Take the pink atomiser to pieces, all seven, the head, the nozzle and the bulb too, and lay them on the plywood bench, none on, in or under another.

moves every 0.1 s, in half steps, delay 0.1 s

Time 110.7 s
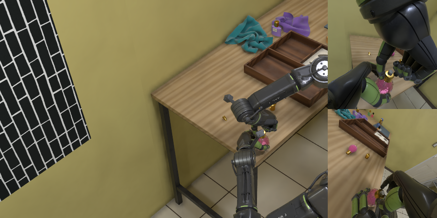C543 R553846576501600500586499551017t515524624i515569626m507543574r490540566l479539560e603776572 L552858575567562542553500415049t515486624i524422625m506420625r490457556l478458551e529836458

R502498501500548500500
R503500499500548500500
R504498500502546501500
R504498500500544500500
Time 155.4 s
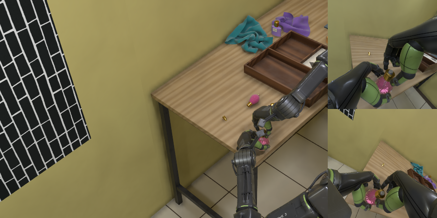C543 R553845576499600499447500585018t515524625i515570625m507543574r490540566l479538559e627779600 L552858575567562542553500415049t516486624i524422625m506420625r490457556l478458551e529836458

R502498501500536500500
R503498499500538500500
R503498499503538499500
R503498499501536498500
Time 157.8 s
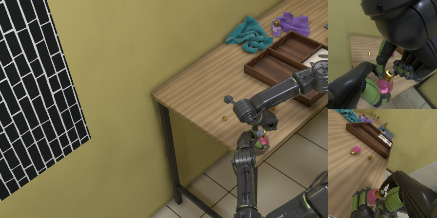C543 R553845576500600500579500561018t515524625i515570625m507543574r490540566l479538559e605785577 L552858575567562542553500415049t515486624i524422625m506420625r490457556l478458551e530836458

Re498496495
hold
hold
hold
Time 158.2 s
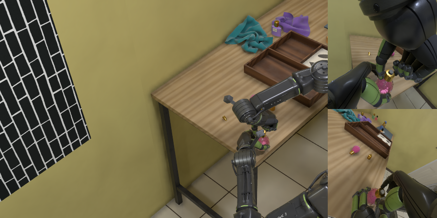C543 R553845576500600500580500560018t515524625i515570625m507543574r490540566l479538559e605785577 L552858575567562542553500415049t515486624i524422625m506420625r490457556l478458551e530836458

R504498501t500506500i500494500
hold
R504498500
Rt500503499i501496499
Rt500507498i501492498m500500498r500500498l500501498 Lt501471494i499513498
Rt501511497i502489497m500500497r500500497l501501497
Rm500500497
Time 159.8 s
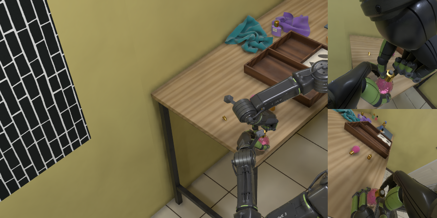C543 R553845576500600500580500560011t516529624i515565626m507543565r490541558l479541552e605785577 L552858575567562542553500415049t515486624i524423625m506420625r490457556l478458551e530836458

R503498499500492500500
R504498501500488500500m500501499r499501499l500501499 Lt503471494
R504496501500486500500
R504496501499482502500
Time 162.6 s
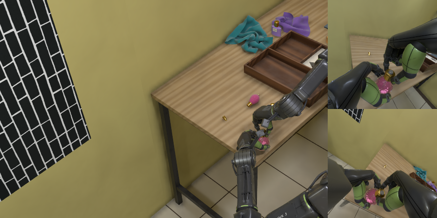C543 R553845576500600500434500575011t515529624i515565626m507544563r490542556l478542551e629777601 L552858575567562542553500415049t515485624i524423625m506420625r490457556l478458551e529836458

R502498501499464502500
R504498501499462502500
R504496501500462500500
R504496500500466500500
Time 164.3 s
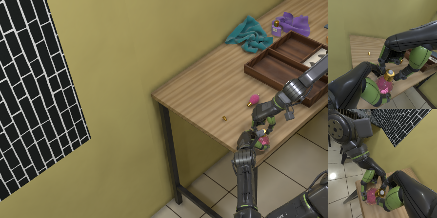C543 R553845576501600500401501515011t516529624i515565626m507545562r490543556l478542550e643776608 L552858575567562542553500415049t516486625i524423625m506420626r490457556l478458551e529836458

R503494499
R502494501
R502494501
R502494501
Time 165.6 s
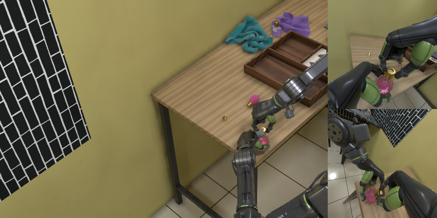C543 R553843576501600500401501515011t516529624i515565626m507545562r490543556l478542550e643775608 L552858575567562542553500415049t516486625i524423625m506420626r490457556l478458551e529836458

R503490499
R503484499
R503482499
R503480499
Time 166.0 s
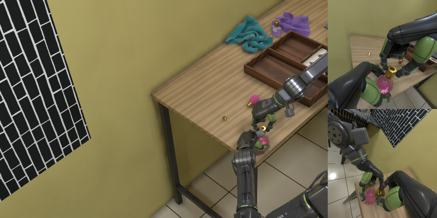C543 R553841576501600500401501515011t516529624i515565626m507545562r490543556l478542550e643774608 L552858575567562542553500415049t516486625i524423625m506420626r490457556l478458551e529836458

R503478499 Lt501473494m500514497
R503482499
R503488499
hold
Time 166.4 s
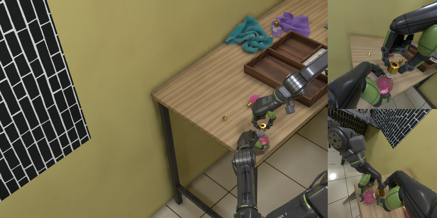C543 R553837576501600500401501515011t516529624i515565626m507545562r490543556l478542550e644772608 L552858575567562542553500415049t515486624i524423625m506420626r490457556l478458551e529836458

R502496501
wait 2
R500498504
R498498510499502502500
R499496519499506502500
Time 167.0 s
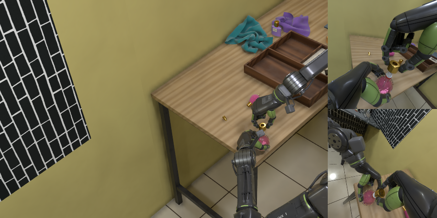C543 R553837576501600500401501515011t516529624i515565626m507545562r490543556l478542550e644771608 L552858575567562542553500415049t515486624i524423625m506420626r490457556l478458551e529836458

R497494529500508500500
R496494539500510500500
R494496549500512500500
R490506554500518500500
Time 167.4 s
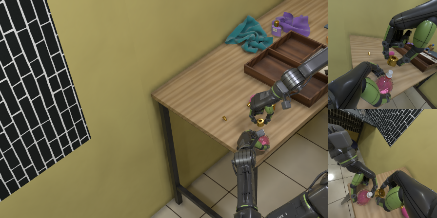C543 R552836583500600499402500520011t516529624i515565626m507545562r490543556l478542550e645772608 L552858575567562542553500415049t515486624i524423625m506420626r490457556l478458551e529836458

R486518552500520500500
R482522551500522500500
R483520554502522501500
R487522551502522501500
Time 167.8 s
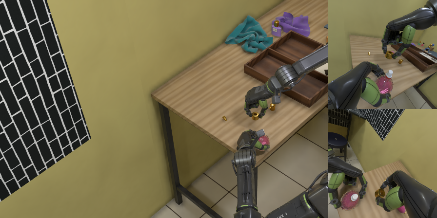C543 R548840595500600499406501534011t516529624i515565626m507545562r490543556l478542550e644774608 L552858575567562542553500415049t515486624i524423625m506420626r490457556l478458551e529836458

R487524551501522503500
R484522552501522503500
R485520550500520500500
R485520550500520500500
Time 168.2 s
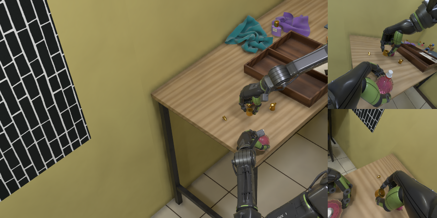C543 R545845606500600499413500550011t516529624i515565626m507545562r490543556l478542550e640778607 L552858575567562542553500415049t515486624i524423625m506420626r490457556l478458551e529836458

R485524550502520501500
R487532540502514501500
R490540526
R492538516
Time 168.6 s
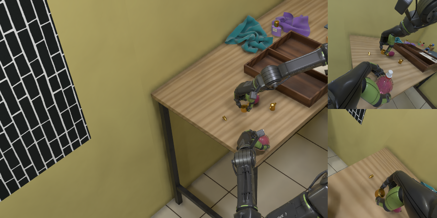C543 R541851617500600499421500561011t516529624i515565626m507545562r490543556l478542550e635783605 L552858575567562542553500415049t515486624i524423625m506420626r490457556l478458551e529836458

R496530511
R497520507
R498510506
hold
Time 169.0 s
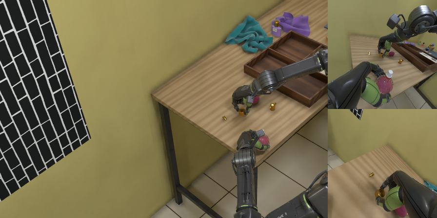C543 R539859620500600499421500561011t516529624i515565626m507545562r490543556l478542550e633788604 L552858575567562542553500415049t515486624i524423625m506420626r490457556l478458551e529836458

R503498499500502500500
R503498499
hold
Lt503473494i499512498m500514496
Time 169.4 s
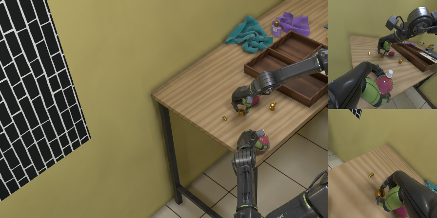C543 R539859620500600499421500562011t516529624i515565626m507545562r490543556l478542550e632788603 L552858575567562542553500415049t515486624i524423625m506420626r490457556l478458551e529836458

R503500499
R503502499
R503502499
R503502499
R503502499
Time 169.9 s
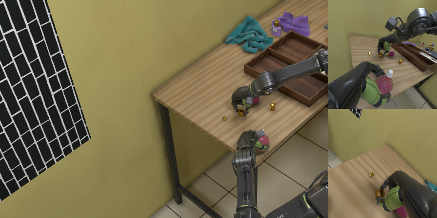C543 R539860620500600499421500562011t516529624i515565626m507545562r490543556l478542550e632789603 L552858575567562542553500415049t515486624i524423625m506420626r490457556l478458551e529836458

R503502499
hold
R503500499
R503502499
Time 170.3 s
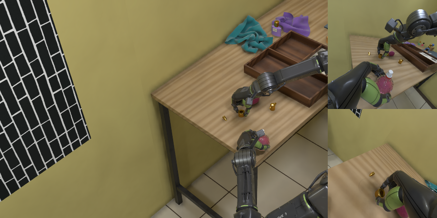C543 R539861620500600499421500562011t516529624i515565626m507545562r490543556l478542550e632789603 L552858575567562542553500415049t515486624i524423625m506420626r490457556l478458551e529836458

R504504500
R503502499
R503498499
hold
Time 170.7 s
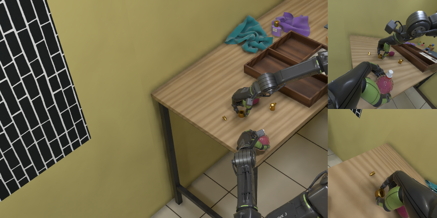C543 R539862620500600499421500562011t516529624i515565626m507545562r490543556l478542550e632790603 L552858575567562542553500415049t515486624i524423625m506420626r490457556l478458551e529836458

hold
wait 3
R503496499t501509498i501491498
Rt500504499i500496499
Rt500499500i500501500
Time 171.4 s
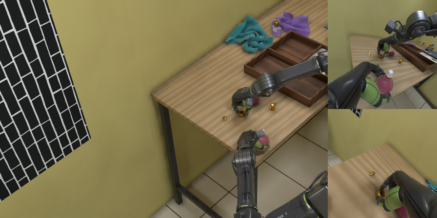C543 R539862620500600499421500562012t516529624i515565626m507545562r490543556l478542550e632790603 L552858575567562542553500415049t515486624i524423625m506420626r490457556l478458551e529836458

Rt500497500i500503500
Rt500495500i500505500
Rt500491500i500509500m500499505r500499502l500499501
R502496501t500493500i500506500m500499506r500498506l501498505
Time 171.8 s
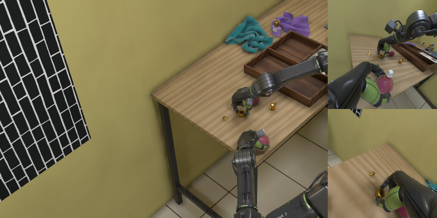C543 R539862620500600499421500562016t516526624i515568626m507545562r490543556l478542550e632790603 L552858575567562542553500415049t515486624i524423625m506420626r490457556l478458551e529836458

Rm499500506r500499504l501497505
Rm499500506r500499507l501498506
Rm500500505l500500503
Rm500499505r500499505l500500503
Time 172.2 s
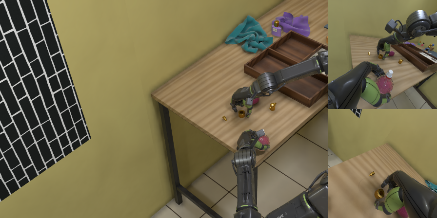C543 R539861620500600499421500562025t516519624i515574626m506544569r490541561l479539556e632790603 L552858575567562542553500415049t515486624i524423625m506420626r490457556l478458551e529836458

Rm500500502r500500502
Rm500500501l500500502
Rr500500501
Rm500500501
R505492498499500502500
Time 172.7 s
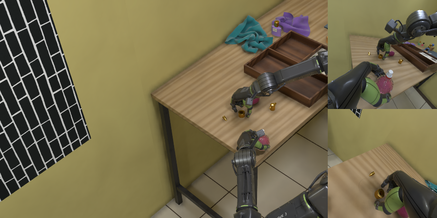C543 R539861620500600499421500562025t516519624i515574626m506544574r490540566l478539559e632790603 L552858575567562542553500415049t515486624i524423625m506420626r490457556l478458551e529836458

R507486498497500503500
R509474499494502504500
R510466497493502506500
R510458495490502509500
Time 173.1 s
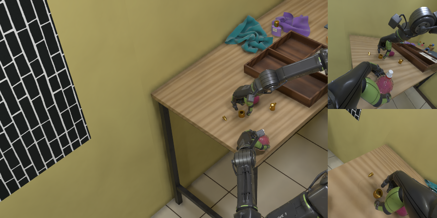C543 R540858620497600496422500562025t516519624i515575626m506544574r490540566l478539559e634788605 L552858575567562542553500415049t515486624i524423625m506420626r490457556l478458551e529836458

R512456492487502512500t500501500
R517466485481504516500
R522482481478504519500t500502500i500498500
R526490478477502521500i500499500
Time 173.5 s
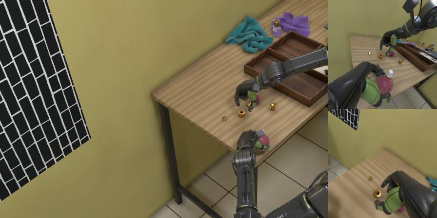C543 R542850617487598485423499564025t516519624i515574626m506544574r490540566l478539559e641786608 L552858575567562542553500415049t515486624i524423625m506420626r490457556l478458551e529836458

R527490474477502521500i500498500
R527490474477504521500i500499500
R525490475476504523500
R525492475476504523500
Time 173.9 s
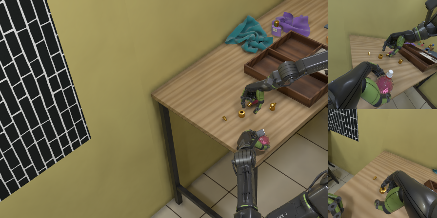C543 R547848611471591469425498566023t516520624i515573626m506544574r490540566l478539559e653789612 L552858575567562542553500415049t515486624i524423625m506420625r490457556l478458551e529836458

R527492474477504521500t499501500
R527492474477504521500
R527490474474502522500i500499500
R525492473474502522500
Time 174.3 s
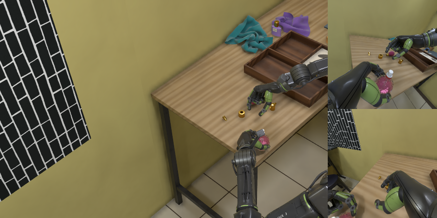C543 R552846605456578455427498569022t515521624i515573626m506544574r490540566l478539559e665794613 L552858575567562542553500415049t515486624i524423625m506420625r490457556l478458551e529836458

R524492471476504523500t500501500
R524492471477504521500
R526492472477504521500t500501500i500498500
R524492471476504523500i500499500
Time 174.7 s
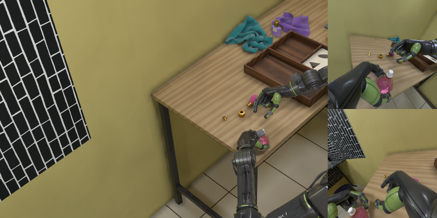C543 R556844599443560444430499571021t515522624i515572626m506544574r490540566l478539559e675801612 L552858575567562542553500415049t515486624i524423625m506420625r490457556l478458551e529836458

R519494467476502523500t500501500i500498500
R512498458479502522500t500502500
R507502449479504522500t500501500i500498500
R504504452481504521500t500506499i500494499m500500499r500500499l501500499
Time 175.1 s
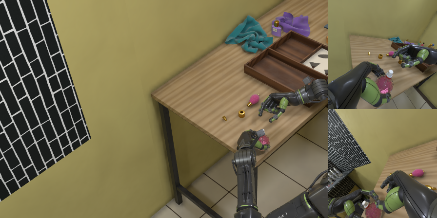C543 R559843591433539437431500573019t515523625i516570626m506544574r490540566l478539559e683813608 L552858575567562541553500415049t515486624i524423625m506420625r490457556l478458551e529836458

R503504458485502518500t500501500i500499500m500499500r500500499l501500500
R502504467489502513500t500501500i499500500m500499500r500499500
R501502475492502510500m500500501r500500501
R502500484493502508500
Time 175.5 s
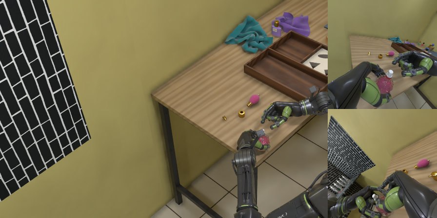C543 R560843583428524435433500574015t515525624i515569626m506543574r490540566l479539559e686828600 L552858575567562542553500415049t515486624i524423625m506420625r490457556l478458551e529836458

R502500490
R500498494499500502500
hold
hold
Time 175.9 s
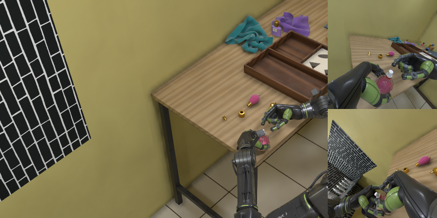C543 R560843581427521435433500575016t515525624i515569626m506543575r490540567l479539559e687832597 L552858575567562541553500415049t515486624i524423625m506420625r490457556l478458551e529836458

hold
R501500498i500499500
R497500497t500502500i500498500r500500499
R492500493t500501500
R489500489i500498500
R489502489t500505499i501494499m500500499r500500499l500500499
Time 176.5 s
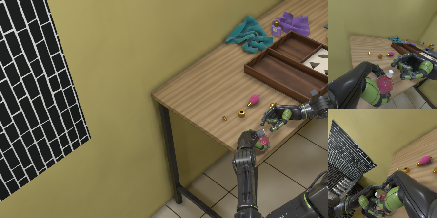C543 R559843581427521435433500575014t515526624i515568626m506543575r490540566l479539559e686833597 L552858575567562541553500415049t515486624i524423625m506420625r490457556l478458551e529836458

R489502489t500501500i500498500r500500501l500499500
R490504492500498500500t500505499i500495499m500500499r500500499
R491504490t500499500i500501500m500500501r500500501l500500501
R492500493t500500501i500501500m500500501
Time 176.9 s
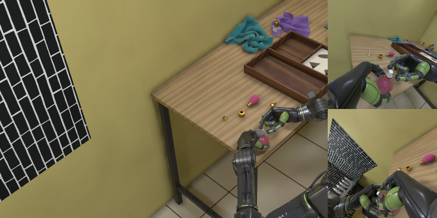C543 R556845579428521434433500574010t515529624i515564625m506543574r490540566l479539559e683835596 L552858575567562542553500415049t515486624i524423625m506420625r490457556l478458551e529836458

R496500494t500499501
hold
R501498498
hold
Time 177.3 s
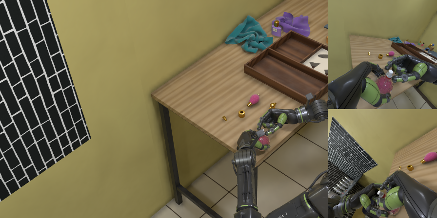C543 R555845578428521434433500574010t515529625i515565625m506543575r490540567l479539560e682836595 L552858575567562542553500415049t515486624i524423625m506420625r490457556l478458551e529836458

hold
R501496498t500504499i500498499m500500499r500500499
R500496496t500508498i500495499m500500497r500500497l500500498
Rt500506500i500496500m499500500r500500499l500500499
Ri500498501m500500501r500500501
Rt500501501i500498501l500500501
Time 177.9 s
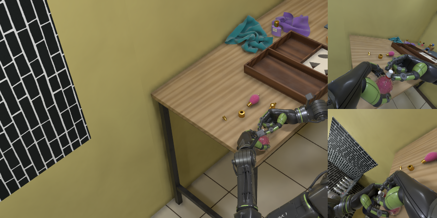C543 R554845577428521434433500574003t515535624i516561625m506543573r490540565l479539559e681836595 L552858575567562542553500415049t515486624i524423625m506420625r490457556l478458551e529836458

Rt500503500i500496500r500500501
Rt500501500i500498500
Rt501505498i501495498m500500499r500500499l501500499
Rt500508497i501493497m500500497r500500497l501500497
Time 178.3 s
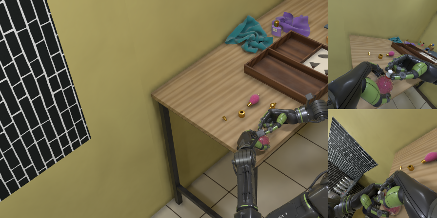C543 R554845577428520434433500574002t515535625i515560626m507543574r490540566l478539560e681836595 L552858575567562542553500415049t515486624i524423625m506420625r490457556l478458551e529836458

Ri501494498
Rt500508498i501493498m500500497r500500497
Rm500500497r500500497l500500498
Rm500500497r500500497l500500498
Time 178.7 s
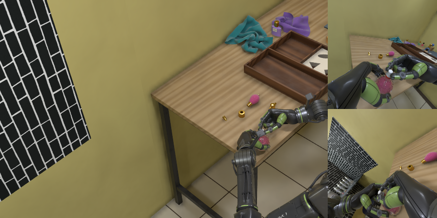C543 R554845577428521434433500574000t515536624i516559625m507544572r490540563l479539557e681836595 L552858575567562542553500415049t515486624i524423625m506420625r490457556l478458551e529836458

hold
Rm500500497r500500497l500501498
hold
hold
R501494498m500500497r500501499l500501498
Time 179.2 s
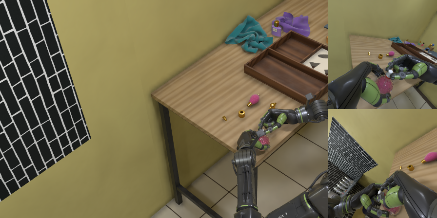C543 R554845577428521434433500574000t515536624i516559625m507544567r490540559l479540554e681836595 L552858575567562542553500415049t515486624i524423625m506420625r490457556l478458551e529836458

R503492499
R503492499
R503492497t501507498m500501499r499501499
R501492496
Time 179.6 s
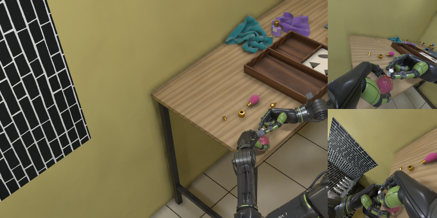C543 R555844577428521434433500574000t515536624i516559625m507544565r490541558l478541552e682836595 L552858575567562542553500415049t515486624i524423625m506420625r490457556l478458551e529836458

R501492498
R501490498
R503490499
R503492499
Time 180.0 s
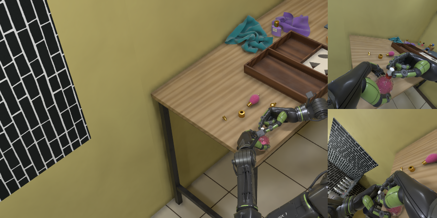C543 R555842577428520434433500574001t515536624i516559625m507545564r490541557l478541552e681836595 L552858575567562542553500415049t515486624i524423625m506420625r490457556l478458551e529836458

R500492500
hold
R503496499
hold
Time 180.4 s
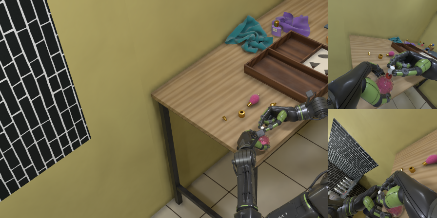C543 R555841577428521434433500574001t515536624i516559625m507545564r490541557l478541552e681835596 L552858575567562542553500415049t515486624i524423625m506420625r490457556l478458551e529836458

hold
R501496498
R501494498
R501488498
R501482498
